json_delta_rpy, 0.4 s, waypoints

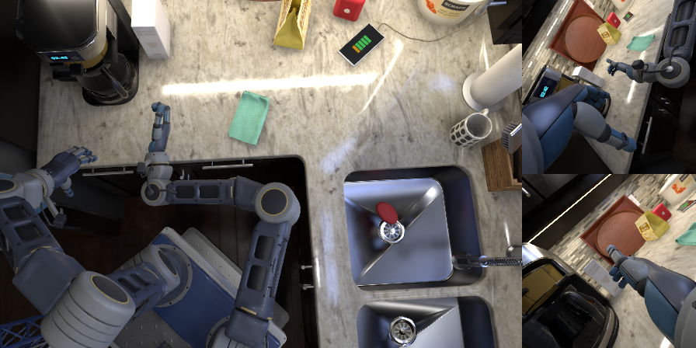R 485 451 1044, 12 98 17, 99 -12 0, 0, tips 54 80 67, 20 68 88, 4 71 94, -11 66 89. L 273 407 1137, 0 0 -100, -97 -24 0, 81, tips 13 8 104, 18 -87 105, 3 -87 105, -11 -87 102. Camera 414 -28 2110, 14 13 -98, 67 -75 0

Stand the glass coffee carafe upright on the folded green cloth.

{"right": {"position": {"x": -5.5, "y": 33.1, "z": -3.7}, "rotation": {"roll": 0.0, "pitch": -0.1, "yaw": 0.1}, "thumb": {"thumb_x": -0.6, "thumb_y": 0.6, "thumb_z": -0.2}, "index": {"index_x": -0.1, "index_y": 0.0, "index_z": 0.8}, "middle": {"middle_x": 0.0, "middle_y": 0.5, "middle_z": 0.5}, "ring": {"ring_x": 0.0, "ring_y": -0.1, "ring_z": 0.0}}, "left": {"position": {"x": -0.3, "y": 0.0, "z": 0.3}, "grip": 0.99, "thumb": {"thumb_x": 0.0, "thumb_y": 2.8, "thumb_z": -0.5}, "index": {"index_x": -0.1, "index_y": -2.1, "index_z": -0.7}, "middle": {"middle_x": 0.0, "middle_y": -2.6, "middle_z": 0.0}, "ring": {"ring_x": 0.0, "ring_y": -3.2, "ring_z": 0.0}}}
